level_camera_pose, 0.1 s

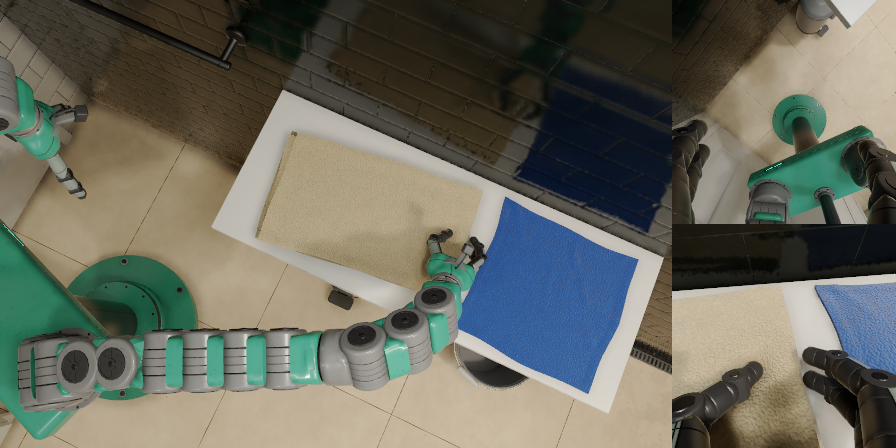R 259 1139 194, 35 66 67, 89 0 -46, 34, tips 0 -27 145, 12 24 146, -12 24 146. L -462 927 315, 0 100 0, 28 0 -96, 126, tips 0 75 145, 12 -74 147, -12 -74 147. Camera 2175, 0 98 20, 100 0 0
R565785299535566567589500454034t500500500i500500500m500500500 L384732329500600500528500404126t500500500i500500500m500500500

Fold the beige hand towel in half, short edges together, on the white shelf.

R564785299535566567589500454025t500504500i500495500m500495500
